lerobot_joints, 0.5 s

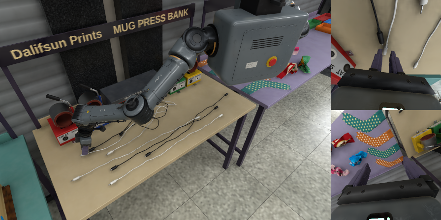R joints 134 -11 122 75 84 47 -144, 541 -374 1342, 0 0 -100, 0 100 0, 94. L joints -42 46 47 66 -57 -34 117, 84 790 840, -3 26 -96, -100 -8 0, 23. Torso joints 536. Base. Camera -694 587 1730, 71 -22 -66, -30 -95 0
{"right_j1.pos": 134.1, "right_j2.pos": -11.2, "right_j3.pos": 121.5, "right_j4.pos": 74.9, "right_j5.pos": 84.0, "right_j6.pos": 46.7, "right_j7.pos": -143.7, "right_grip.pos": 100, "left_j1.pos": -42.4, "left_j2.pos": 46.0, "left_j3.pos": 46.8, "left_j4.pos": 65.7, "left_j5.pos": -56.9, "left_j6.pos": -33.9, "left_j7.pos": 117.0, "left_grip.pos": 24, "t1.pos": 536.2, "forward.pos": 0.0, "left.pos": 0.0, "turn_left.pos": 0.0}

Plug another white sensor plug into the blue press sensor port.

{"right_j1.pos": 134.2, "right_j2.pos": -11.2, "right_j3.pos": 121.5, "right_j4.pos": 74.9, "right_j5.pos": 84.0, "right_j6.pos": 46.7, "right_j7.pos": -143.7, "right_grip.pos": 100, "left_j1.pos": -39.0, "left_j2.pos": 46.3, "left_j3.pos": 43.0, "left_j4.pos": 60.6, "left_j5.pos": -53.2, "left_j6.pos": -32.2, "left_j7.pos": 113.6, "left_grip.pos": 24, "t1.pos": 536.2, "forward.pos": -0.1, "left.pos": 0.0, "turn_left.pos": 0.0}
